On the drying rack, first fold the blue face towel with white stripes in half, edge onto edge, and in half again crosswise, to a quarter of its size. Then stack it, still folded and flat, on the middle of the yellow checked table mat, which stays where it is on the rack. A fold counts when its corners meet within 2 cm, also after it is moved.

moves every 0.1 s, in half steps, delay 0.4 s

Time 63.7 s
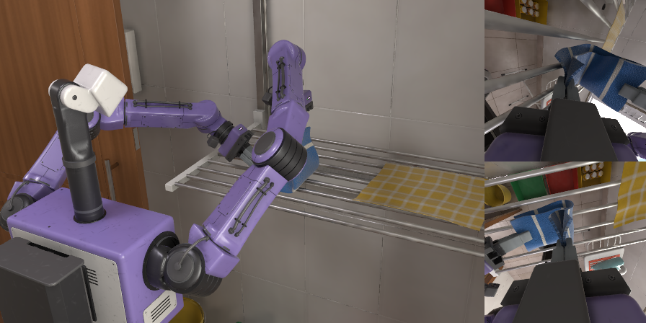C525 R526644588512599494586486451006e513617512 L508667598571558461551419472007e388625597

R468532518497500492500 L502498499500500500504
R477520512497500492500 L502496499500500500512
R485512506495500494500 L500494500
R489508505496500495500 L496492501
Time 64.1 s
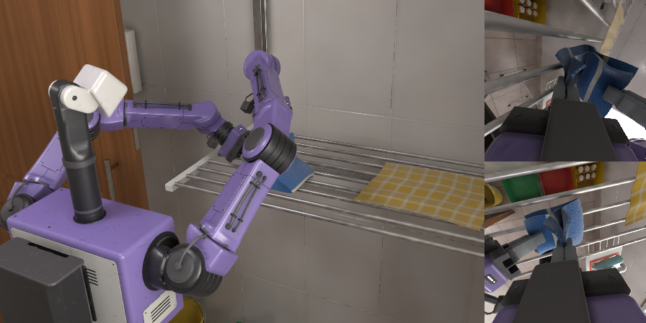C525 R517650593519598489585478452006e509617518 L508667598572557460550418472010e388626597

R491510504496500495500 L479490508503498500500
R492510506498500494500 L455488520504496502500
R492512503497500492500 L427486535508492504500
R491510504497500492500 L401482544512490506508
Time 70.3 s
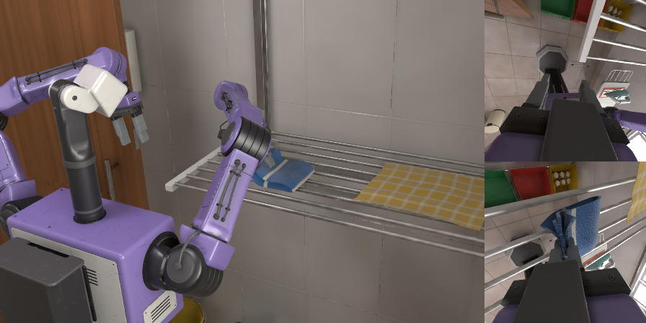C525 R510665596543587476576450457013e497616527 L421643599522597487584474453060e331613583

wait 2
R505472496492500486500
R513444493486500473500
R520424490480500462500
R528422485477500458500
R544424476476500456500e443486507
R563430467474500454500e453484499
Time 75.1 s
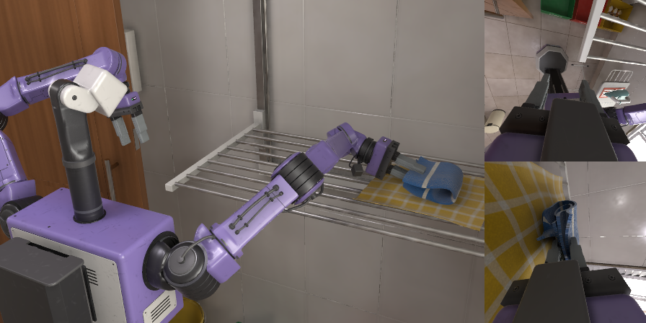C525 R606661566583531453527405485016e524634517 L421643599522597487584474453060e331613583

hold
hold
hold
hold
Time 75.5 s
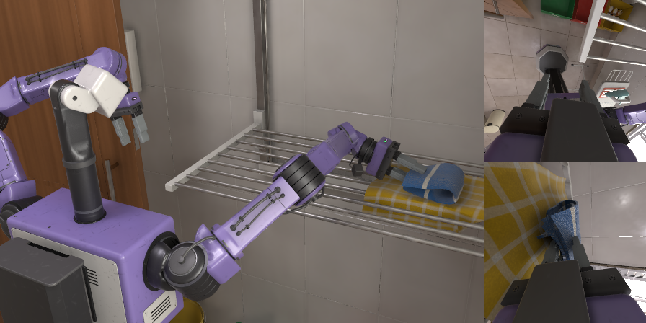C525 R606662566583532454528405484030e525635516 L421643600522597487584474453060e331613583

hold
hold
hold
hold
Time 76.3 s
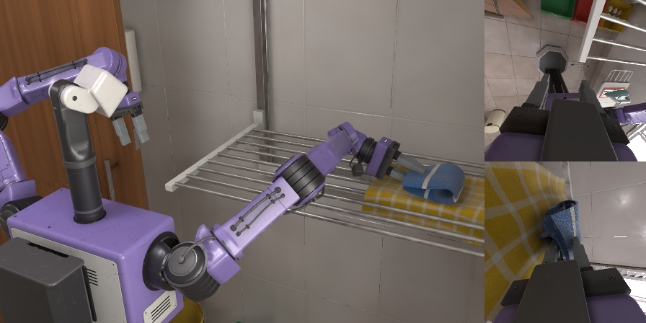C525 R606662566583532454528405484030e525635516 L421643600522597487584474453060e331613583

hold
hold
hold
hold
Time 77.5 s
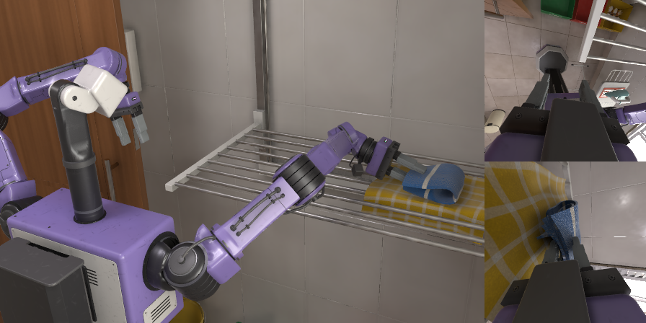C525 R606662566583532454528405484030e525635516 L421643600522597487584474453060e331613583

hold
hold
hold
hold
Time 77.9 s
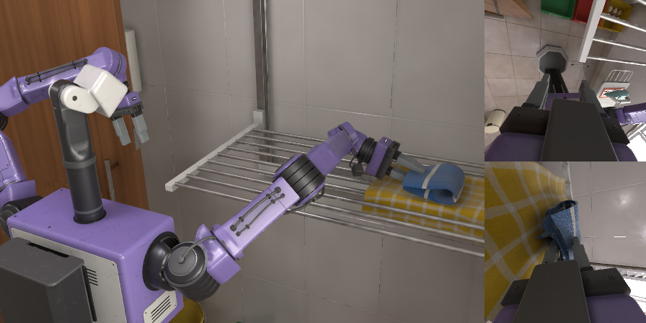C525 R606662566583532454528405484030e525635516 L421643600522597487584474453060e331613583

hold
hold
R491502504504500509500
R483504507510500520503
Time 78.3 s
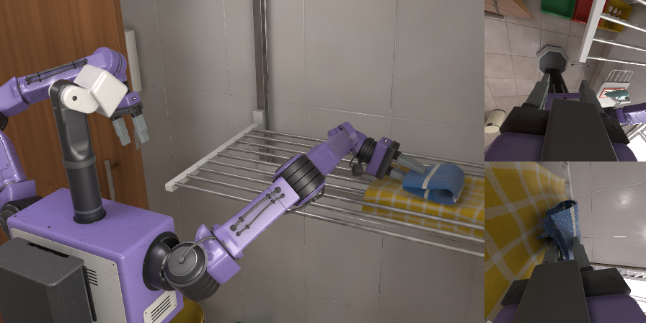C525 R606662566583532454528405484030e525635516 L421643600522597487584474453060e331613583

R475504513514500527500
R469502515517500530500
R461498521518500532500
R456494524519500533500
R448488527517500534500
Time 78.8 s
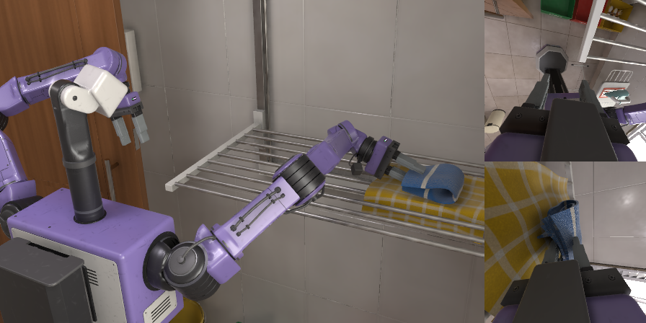C525 R605662567580538455533408481033e525634516 L421643600522597487584474453060e331613583

R445484530515500531507
R444474528513500525500
R444466525512500521506e485488511
R444454521509500516500
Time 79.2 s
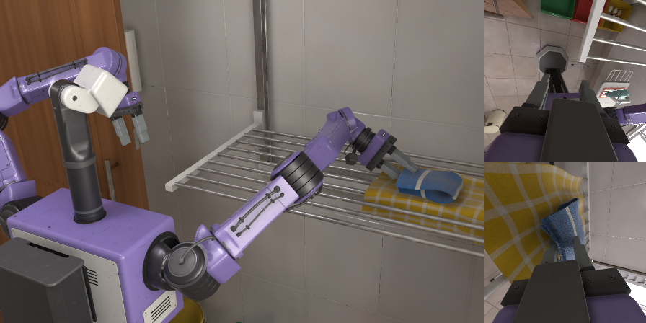C525 R598662570572557460549417472033e523632516 L421643600522597487584474453060e331613583

R443442517508500514505
R442430512505500511500
R443426509
R457444506
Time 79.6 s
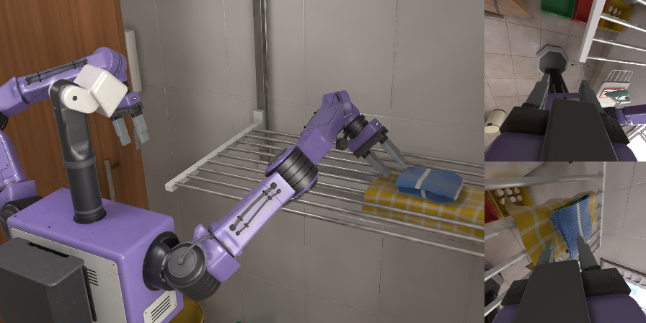C525 R590658574564568464559427467045e521630518 L421644600522597487584474453060e331613583

R475468503
hold
hold
hold
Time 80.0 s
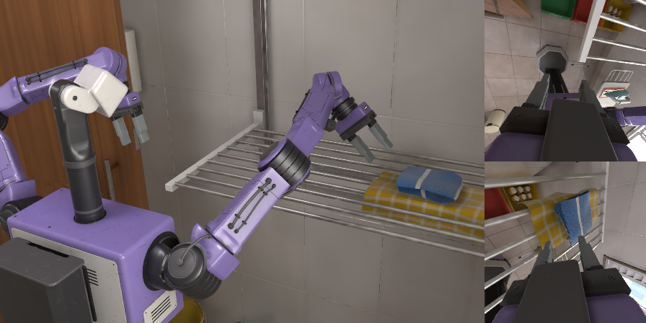C525 R580647577559574467564433464050e515625520 L421643600522597487584474453060e331613583

hold
hold
hold
hold
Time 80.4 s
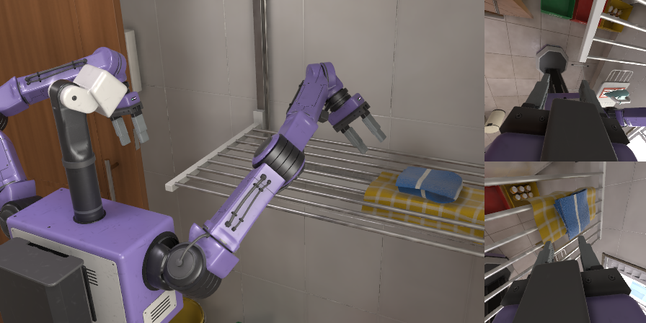C525 R578644577559574467565433464050e515625521 L421644600522597487584474453060e331613583

hold
hold
hold
hold
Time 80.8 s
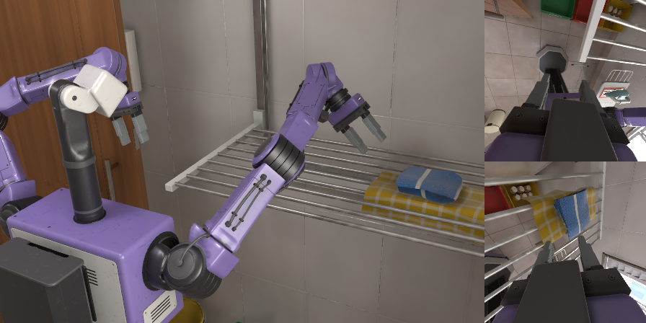C525 R578644577559574467564433464050e515625521 L421643600522597487584474453060e331613583

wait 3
R510516493493500487503
R519534486487500475507
R526544481483500466500e526504474
R530546481481500464503
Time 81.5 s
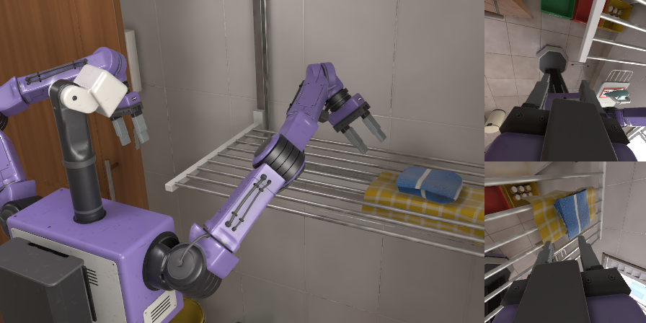C525 R578644577559574467564433464050e515625521 L421643600522597487584474453060e331613583

R530542483483500466500
R530538483483500470500
R530534483485500472500
R532530482487500475500
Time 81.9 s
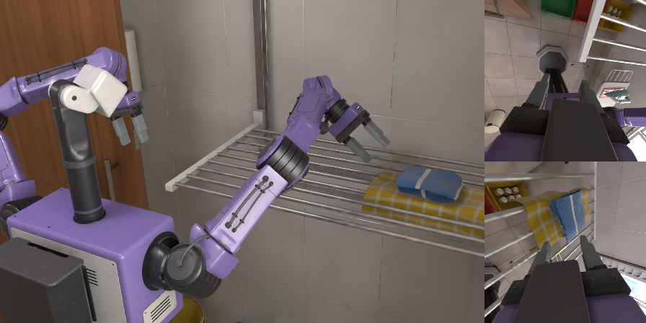C525 R581650575569561461553420470060e518625517 L421643600522597487584474453060e331613583

R532528482486500478500
R530524483489500481500
R522516489
R511506495495500494500
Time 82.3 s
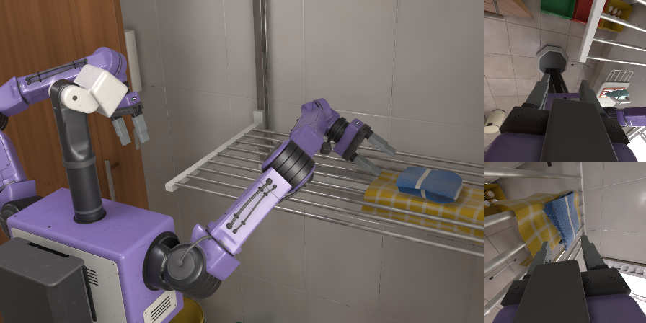C525 R586655573577546456540411477060e519626516 L421643600522597487584474453060e331613583

hold
hold
hold
hold
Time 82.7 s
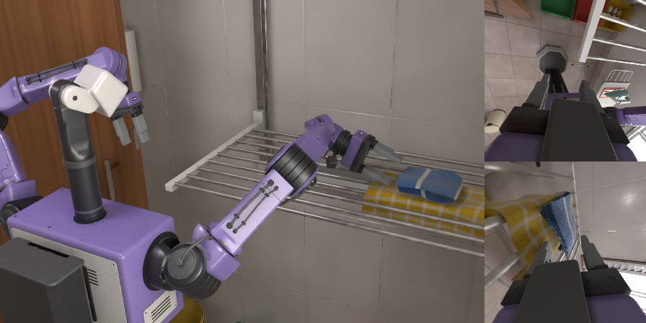C525 R591659570581535454531406483060e521628516 L421643600522597487584474453060e331613583

R507500493503490498500
R514502485506480495500e527490441
R518500480510474493500e535492423
R520502480511472495500e534496424
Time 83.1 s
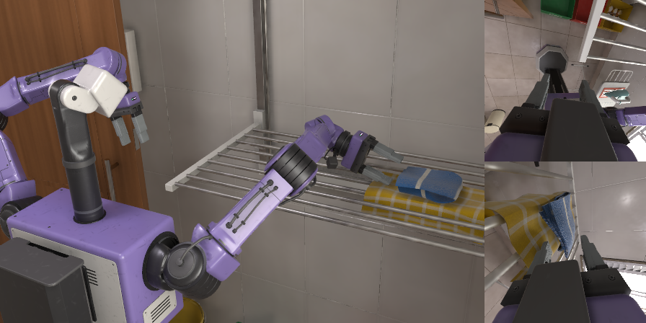C525 R591659570582535454530406483060e521628516 L421643600522597487584474453060e331613583

R526500484509474496500e530502432
R527500490508476497500
R530498493505480496500
R529498496505484496495
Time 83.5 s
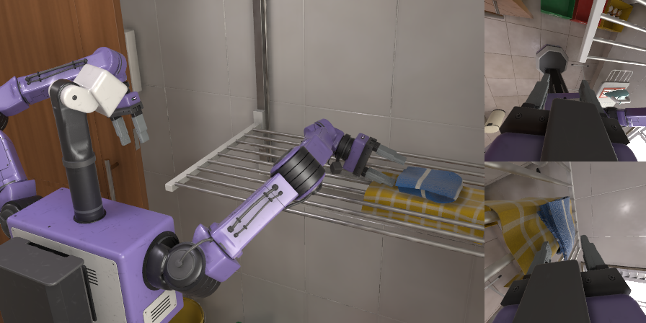C525 R593659568587534464529406483060e524627509 L421644600522597487584474453060e331613583

R531498495
R531500492503496500495
R529500492
R524500495502500503475
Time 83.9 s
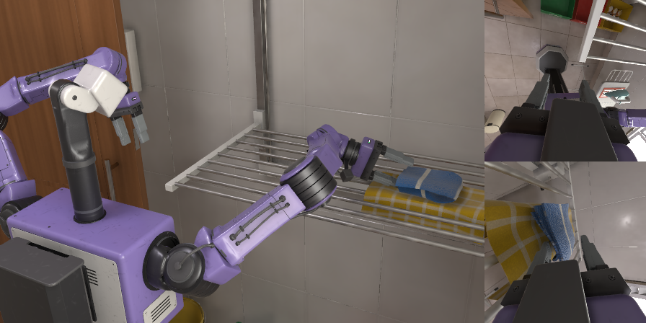C525 R598659566592533478530406483055e529628497 L421644600522597487584474453060e331613583

R512502499
R501504502502500503475
R492506503
R491504504
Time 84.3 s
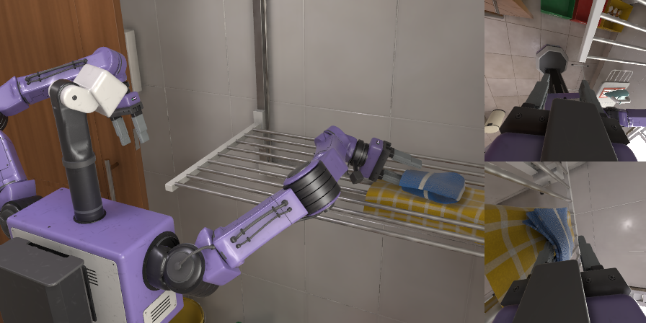C525 R603659565592534480530406482025e530629496 L421643600522597487584474453060e331613583

R494502505500500503500
R497502502
hold
hold
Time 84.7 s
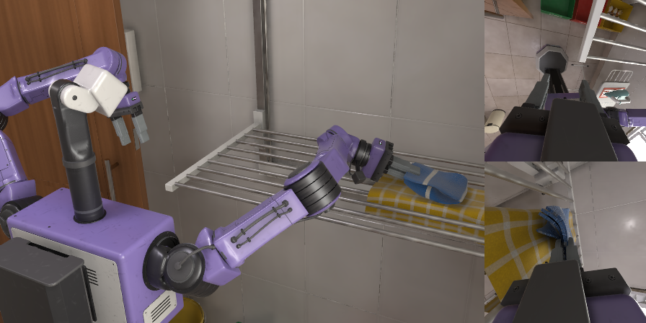C525 R602660565591535480532407481010e530629496 L421643599522597487584474453060e331613583

hold
hold
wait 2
R503484498496500495500
R508472497495500489500
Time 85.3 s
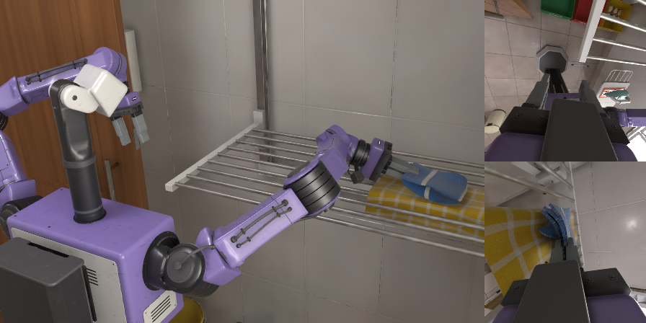C525 R602660565591536480533407481010e530629496 L421643600522597487584474453060e331613583

R510466497493502487500e498500504
R510472500493504490500
R513482508495510494500
R517490517498518497500
R521496529498526497500
R522500538499532498500
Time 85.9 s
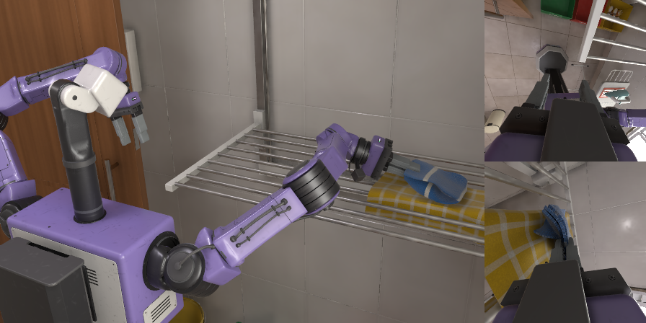C525 R603656565593531479528406483010e529629497 L421643599522597487584474453060e331613583

R521502539499530498500
R516504533502524499500
R507508520503516500500
R500514507507508503500
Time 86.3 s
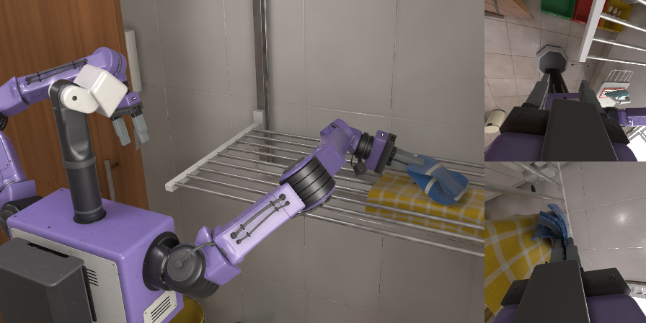C525 R606655568590530468525405482010e526631510 L421643599522597487584474453060e331613583

R496518501506502505500
R493520497510500507500
R492520496509496509500
R491518491509492509500
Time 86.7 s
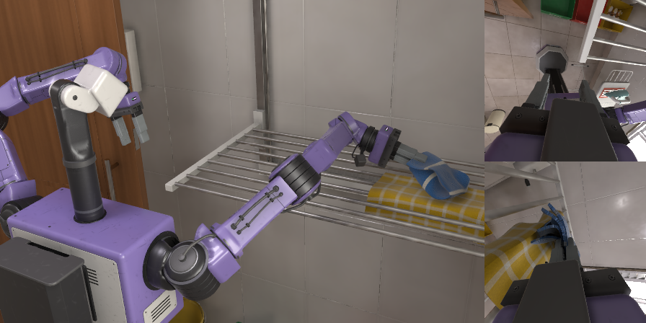C525 R609656573585530456523405478010e522638523 L421644600522597487584474453060e331613583

R488516484507486507500
R485514476507482507500
R483512473506478508500e531474413
R483510473505476506500
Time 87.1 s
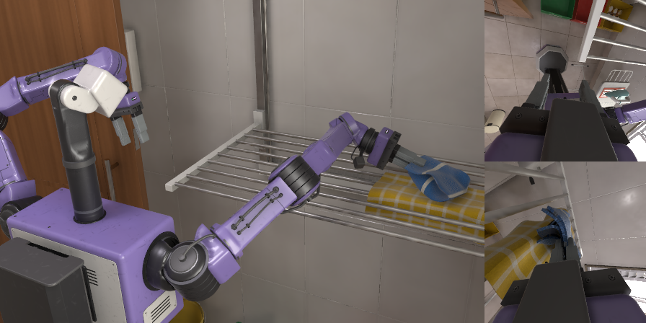C525 R608659572584536459527407474010e524637520 L421643600522597487584474453060e331613583

R482510476503478508500
R484512477502480506500
R486510481501484504500
R488508484502486503510
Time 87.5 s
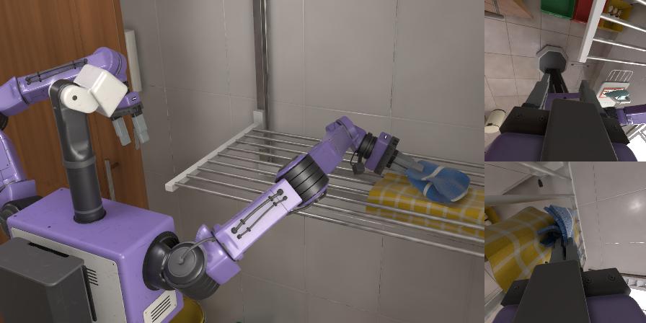C525 R605661569586540469533409474009e528632506 L421643599522597487584474453060e331613583

R492506489501492502504
R495502494501496502513
R499502498
hold
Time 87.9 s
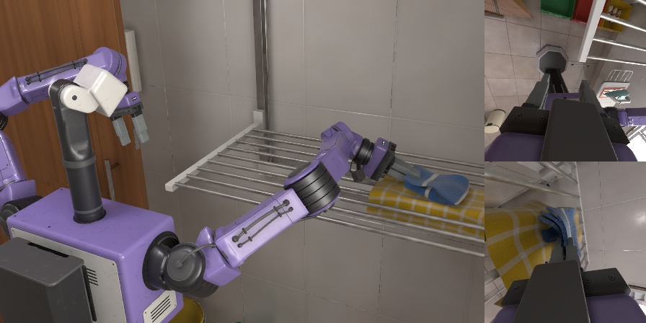C525 R603663565588542479538410477009e531631496 L421643600522597487584474453060e331613583

hold
R500498500500500500512
R502496499499500498500
R502492499496500495512
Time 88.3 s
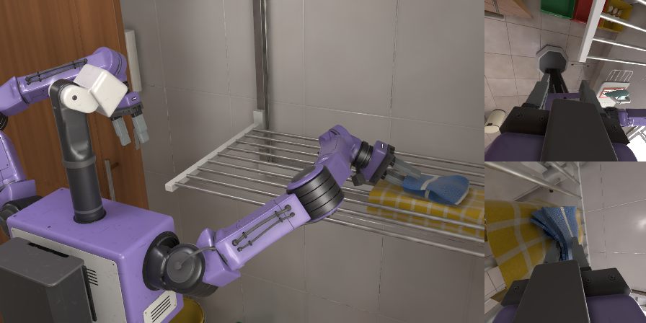C525 R602663564588543482539411477026e531631494 L421643599522597487584474453060e331613583

R503486498494500492500
R502482499495500489500
R502486499496500491500
hold
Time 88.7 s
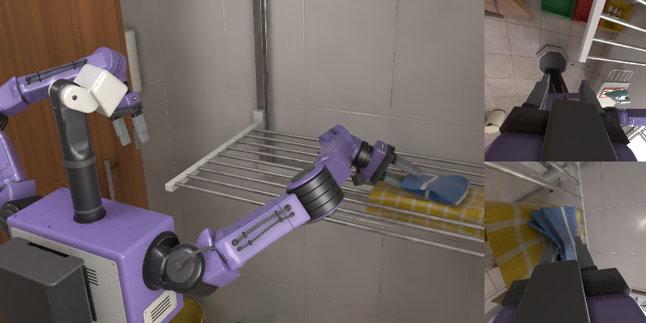C525 R602663564589543482539411478049e531631494 L421643599522597487584474453060e331613583

hold
hold
R500498500
hold
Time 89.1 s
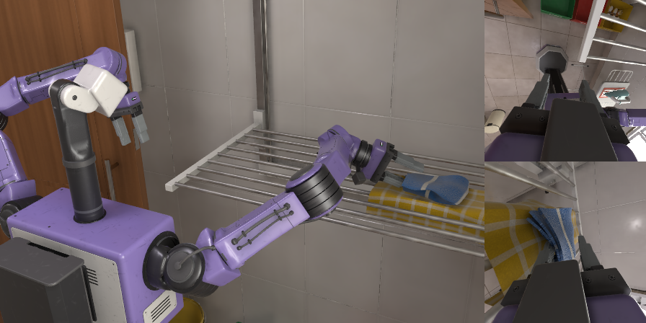C525 R603661564591538481534408480050e530630494 L421643600522597487584474453060e331613583

hold
R492500503501500504500
R486502508503500508500
R478502511505500511500
R473500514508500514500
R467498516508500519500e497498502
R462496520511500522500
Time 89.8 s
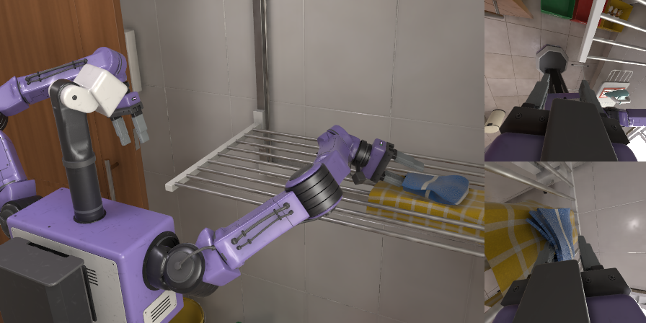C525 R602660564590538481535408480050e530630495 L421643600522597487584474453060e331613583

R458496523512500523500
R452490525512500523500
R444476525510502525500
R435460522510504525503
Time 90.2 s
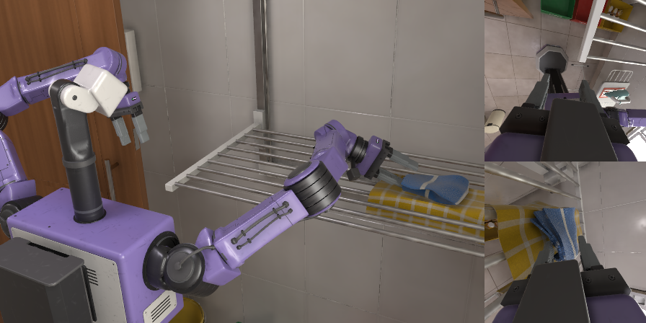C525 R598660567587546483542412476050e530629495 L421644600522597487584474453060e331613583

R428444517506508523500
R423436506502510520500e470466519
R421440490498512518500
R423446472496512518503
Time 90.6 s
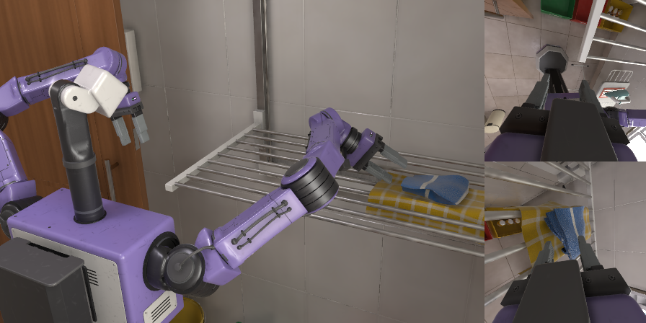C525 R590658571580559486553421471050e527626497 L421643600522597487584474453060e331613583

R420458447493512515500
R421466431491512511500
R442478440493510507500
R469488463
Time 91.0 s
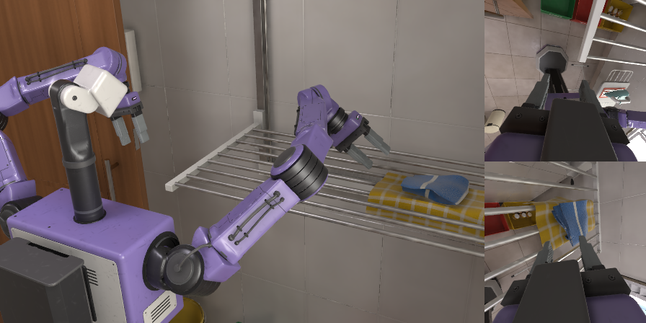C525 R579649572572567484560427466053e523621499 L421643600522597487584474453060e331613583

hold
hold
hold
R500500500
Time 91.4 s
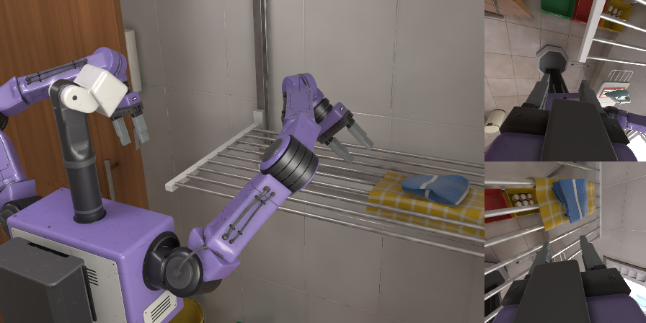C525 R565643563566571477563430465056e517614493 L421643599522597487584474453060e331613583

R517500507507496503487e517516500
R551504523520490510500e538538498
R583510536532486517485e552554497
R602514542537484520500e552558497
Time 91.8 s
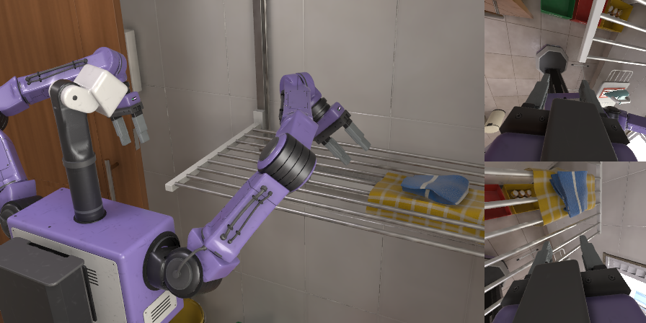C525 R565643562565572475563431465056e517613493 L421644600522597487584474453060e331613583

R604516541538484519486e544554500
R597518536539484516500e539550499
R589518532539486516496
R583520529538486515500
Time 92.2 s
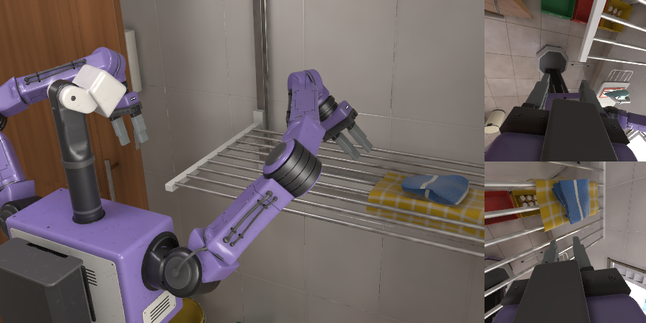C525 R573643566562578487569439461030e524620493 L421643600523597487584474453060e331613583

R580524526536488516497
R578528523535490514500
R574532521532492514500
R567534518531494512500
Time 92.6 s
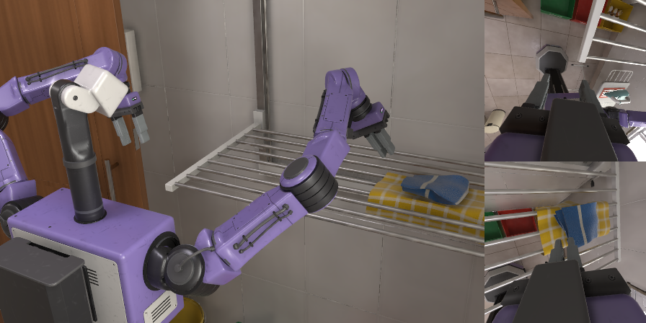C525 R589647572553584509578456455012e529628493 L421643600522597487584474453060e331613583

R563536516529496513493
R558540512529496513500
R546534509523498511500
R530522503
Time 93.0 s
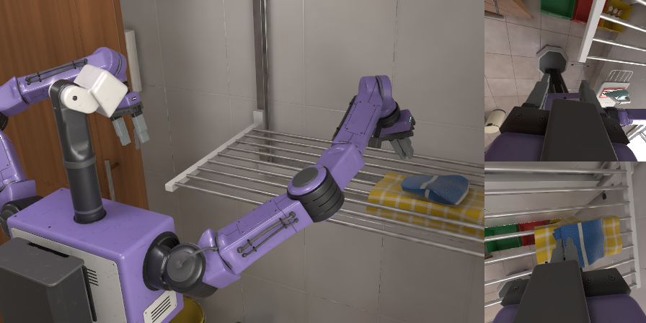C525 R601651575545585528583471453007e532633495 L421643599522597487584474453060e331613583

hold
hold
R498500501502500499500
hold
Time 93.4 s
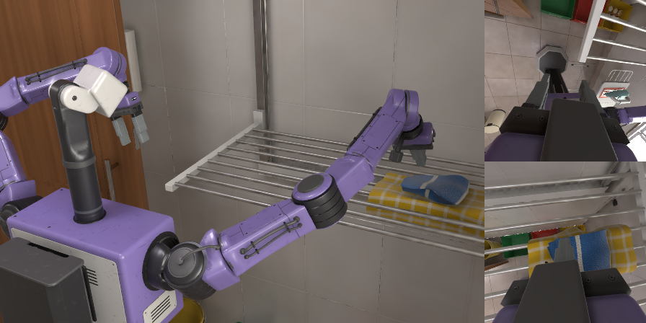C525 R610658577538583541586485451000e534638497 L421643600522597487584474453060e331613583

hold
hold
R500514500501498502500
R498526501
